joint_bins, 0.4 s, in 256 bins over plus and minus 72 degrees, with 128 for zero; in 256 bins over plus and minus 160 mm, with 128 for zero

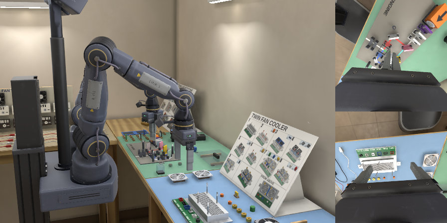R joints -14 6 -35 109 -18 60 -13, 360 -369 161, 0 0 -100, 0 100 0, 110. L joints 10 23 20 112 -35 55 -28, 409 204 100, 0 1 -100, 85 52 0, 4. Torso joints 471. Base. Camera -68 -1518 605, 30 93 -21, 95 -31 0

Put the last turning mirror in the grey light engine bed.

128 128 128 128 128 128 128 255 106 139 130 129 124 126 176 0 129 128 128 128
